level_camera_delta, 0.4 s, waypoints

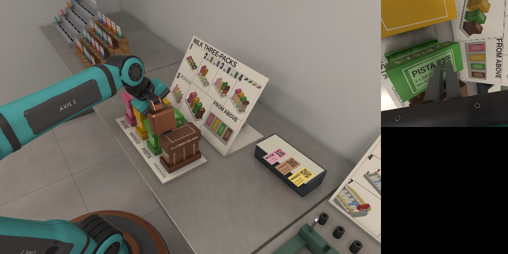R -78 543 720, 44 85 30, 70 -53 49, 7. Base. Camera 694, 0 64 77, 100 0 0

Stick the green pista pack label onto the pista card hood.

R482501487500500500502 B500500500
